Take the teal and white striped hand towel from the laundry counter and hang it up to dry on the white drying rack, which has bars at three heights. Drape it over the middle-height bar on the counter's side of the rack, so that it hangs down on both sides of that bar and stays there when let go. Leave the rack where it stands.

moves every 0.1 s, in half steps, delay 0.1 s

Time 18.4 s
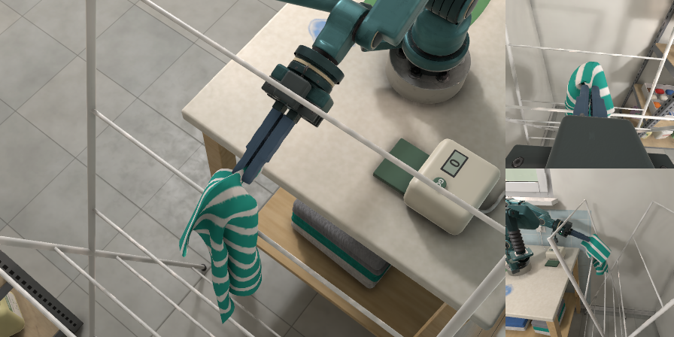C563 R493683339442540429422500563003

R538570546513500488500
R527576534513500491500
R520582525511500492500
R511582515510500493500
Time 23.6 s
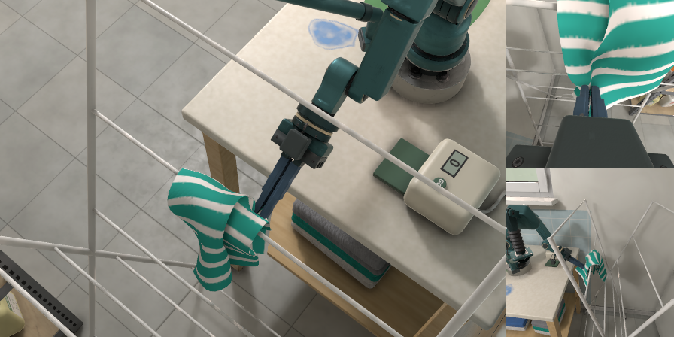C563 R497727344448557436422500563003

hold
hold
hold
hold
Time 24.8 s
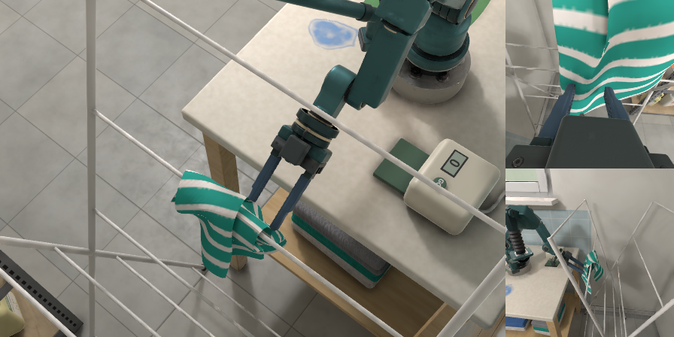C563 R497731344448557436422500563043

hold
hold
R502498503500500500505
R512488516
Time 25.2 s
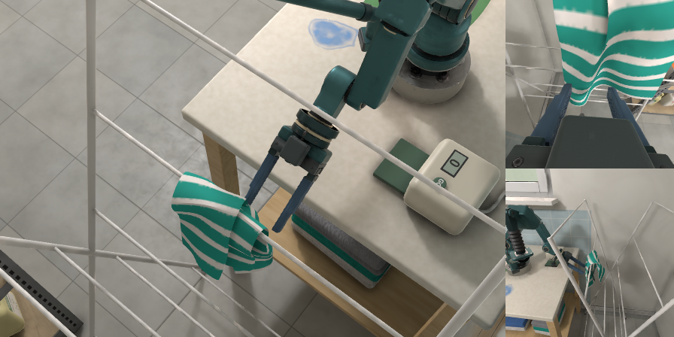C563 R497732344448557436422500563057

R524474530500500500508
R537460545
R544450554502500499508
R552446561503500498500
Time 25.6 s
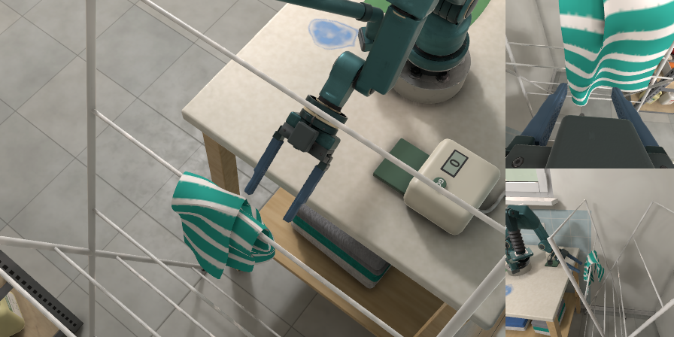C563 R501727349448557436422500563073

R551444564505500496507
R551446564505500494500
R548452559505500494500
R535466541
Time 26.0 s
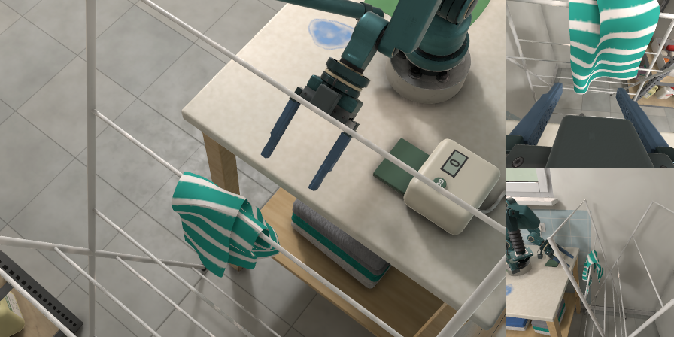C563 R510718360450560438422500563080

R518482522503500498500
hold
hold
R500500500
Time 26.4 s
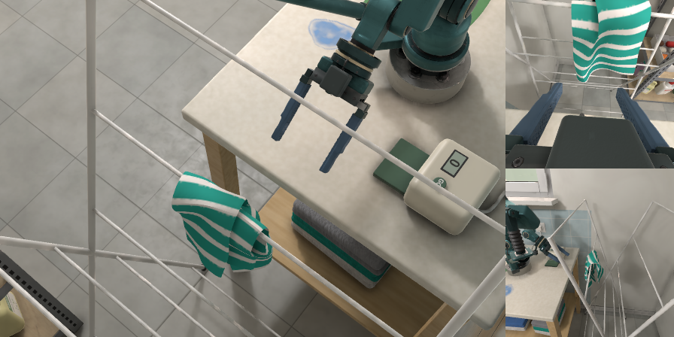C563 R513715364450562439422500563080

hold
hold
hold
hold
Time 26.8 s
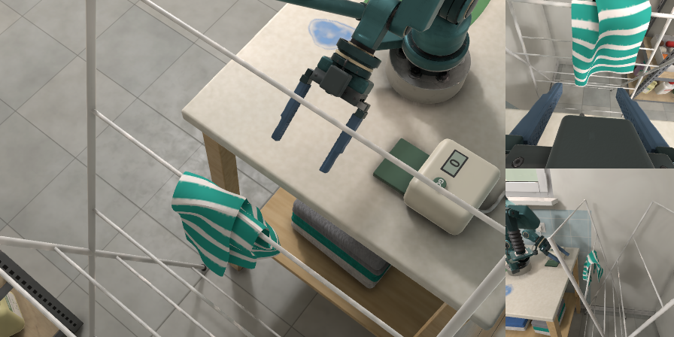C563 R513715364450562439422500563080

hold
hold
hold
hold
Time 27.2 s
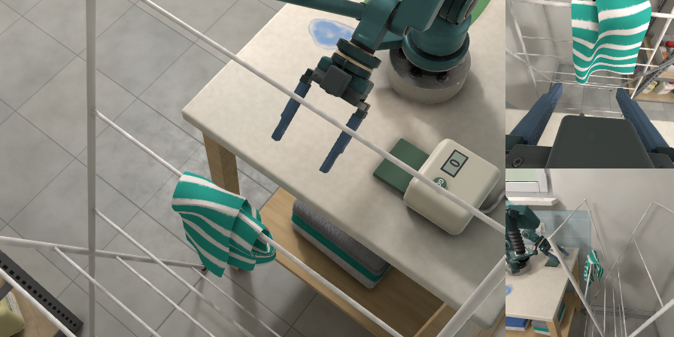C563 R513715364450562439422500563080

hold
hold
hold
hold
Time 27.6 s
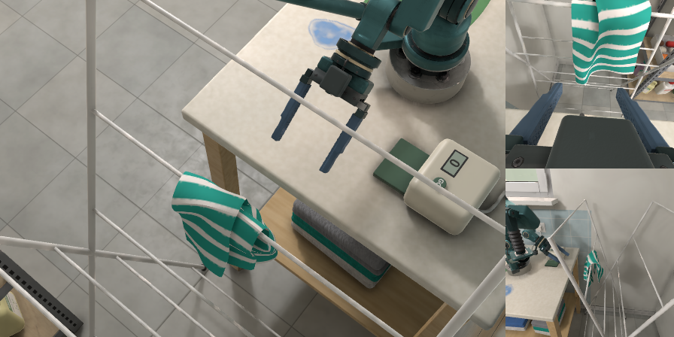C563 R513715364450562439422500563080

hold
hold
hold
hold
